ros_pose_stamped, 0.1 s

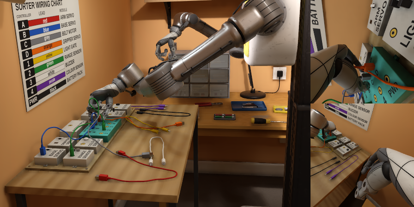R 498 -345 201, -12 32 -94, 94 34 0, 10, tips 17 32 122, 18 70 123, 6 47 80, -11 44 71. L 709 160 62, 7 70 -71, -100 7 -4, 17, tips 14 -26 134, 16 -71 135, 7 -47 84, -11 -44 71. Base. Camera 206 1549 545, 18 -94 -28, -98 -18 -4
right_pose: {position: {x: 0.4983, y: -0.3445, z: 0.2009}, orientation: {x: -0.564, y: -0.807, z: -0.098, w: 0.144}}
right_gripper: {position: 0.0103}
right_thumb: {thumb_x: 0.0166, thumb_y: 0.0317, thumb_z: 0.1224}
right_index: {index_x: 0.0182, index_y: 0.0698, index_z: 0.1234}
right_middle: {middle_x: 0.0065, middle_y: 0.0465, middle_z: 0.0798}
right_ring: {ring_x: -0.0109, ring_y: 0.0439, ring_z: 0.0710}
left_pose: {position: {x: 0.7094, y: 0.1598, z: 0.0615}, orientation: {x: -0.638, y: 0.670, z: 0.246, w: 0.290}}
left_gripper: {position: 0.0171}
left_thumb: {thumb_x: 0.0145, thumb_y: -0.0259, thumb_z: 0.1345}
left_index: {index_x: 0.0160, index_y: -0.0715, index_z: 0.1351}
left_middle: {middle_x: 0.0069, middle_y: -0.0468, middle_z: 0.0839}
left_ring: {ring_x: -0.0106, ring_y: -0.0438, ring_z: 0.0710}
base: {forward: 0.0000, left: 0.0000, turn_left: 0.000}

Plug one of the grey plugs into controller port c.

right_pose: {position: {x: 0.4980, y: -0.3451, z: 0.2008}, orientation: {x: -0.564, y: -0.807, z: -0.098, w: 0.144}}
right_gripper: {position: 0.0104}
right_thumb: {thumb_x: 0.0167, thumb_y: 0.0323, thumb_z: 0.1216}
right_index: {index_x: 0.0179, index_y: 0.0687, index_z: 0.1228}
right_middle: {middle_x: 0.0063, middle_y: 0.0470, middle_z: 0.0794}
right_ring: {ring_x: -0.0109, ring_y: 0.0439, ring_z: 0.0711}
left_pose: {position: {x: 0.7079, y: 0.1470, z: 0.1086}, orientation: {x: -0.638, y: 0.669, z: 0.247, w: 0.291}}
left_gripper: {position: 0.0138}
left_thumb: {thumb_x: 0.0145, thumb_y: -0.0299, thumb_z: 0.1345}
left_index: {index_x: 0.0157, index_y: -0.0712, index_z: 0.1351}
left_middle: {middle_x: 0.0060, middle_y: -0.0468, middle_z: 0.0841}
left_ring: {ring_x: -0.0106, ring_y: -0.0438, ring_z: 0.0711}
base: {forward: -0.0001, left: -0.0002, turn_left: 0.000}
